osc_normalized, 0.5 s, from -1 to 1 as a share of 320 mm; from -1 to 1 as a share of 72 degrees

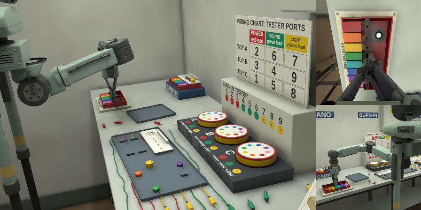R 545 425 55, 0 0 -100, 100 1 0, 0. Base. Camera 420 -1267 522, 20 93 -31, 97 -24 -9

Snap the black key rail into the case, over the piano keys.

[0.000, 0.000, -0.006, 0.000, 0.000, 0.000, 0.99, 0.000, 0.000, 0.000]
